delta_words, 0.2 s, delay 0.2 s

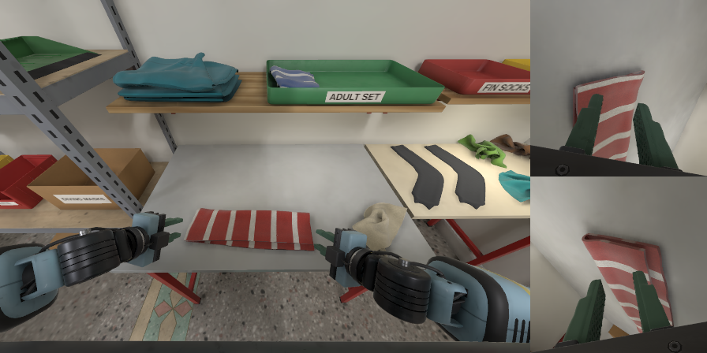R 152 469 213, -33 65 68, -14 68 -72, 29. L -255 467 248, 22 73 64, 14 -68 72, 32. Base. Head 0 46. Camera 1299, 0 72 70, 100 0 0

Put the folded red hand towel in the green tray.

R left 26 up 10 away 3 tipnear 4 cw 11 tipleft 6 open 8 L right 24 up 9 away 14 tipnear 5 cw 11 tipleft 5 open 5 B500500500 E500500
